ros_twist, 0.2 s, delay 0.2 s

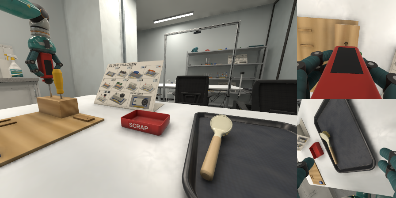R 437 -257 960, 23 60 -77, -27 -72 -64, 109, tips 0 -64 145, 12 63 146, -12 62 147. L 326 712 940, 0 0 -100, 99 17 0, 35, tips 0 25 145, 12 -27 146, -12 -27 146. Base. Head 34 12. Camera 168 53 923, 81 55 -20, 56 -83 0

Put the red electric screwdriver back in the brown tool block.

right_twist: {linear: {x: 0.000, y: 0.000, z: 0.000}, angular: {x: 0.00, y: 0.00, z: 0.00}}
right_gripper: {position: 0.110}
right_thumb: {thumb_x: 0.000, thumb_y: 0.000, thumb_z: 0.000}
right_index: {index_x: 0.000, index_y: 0.000, index_z: 0.000}
right_middle: {middle_x: 0.000, middle_y: 0.000, middle_z: 0.000}
left_twist: {linear: {x: -0.004, y: 0.000, z: -0.023}, angular: {x: 0.00, y: 0.00, z: 0.00}}
left_gripper: {position: 0.020}
left_thumb: {thumb_x: 0.000, thumb_y: 0.000, thumb_z: 0.000}
left_index: {index_x: 0.000, index_y: 0.000, index_z: 0.000}
left_middle: {middle_x: 0.000, middle_y: 0.000, middle_z: 0.000}
cmd_vel: {linear: {x: 0.000, y: 0.000}, angular: {z: 0.00}}
head: {pan: 0.00, tilt: 0.00}
